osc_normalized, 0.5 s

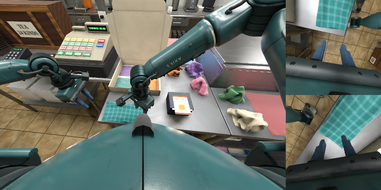R 338 9 81, 0 0 -100, 69 72 0, 44. L 362 266 114, -2 -21 -98, -100 10 0, 40. Base. Head 0 52. Camera 104 0 495, 62 0 -79, 0 -100 0

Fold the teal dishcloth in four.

[0.061, 0.265, -0.110, -0.004, 0.005, 0.514, 0.20, 0.000, 0.000, 0.000, 0.000, 0.000, 0.000, 0.27, 0.000, 0.000, 0.000, 0.000, 0.000]
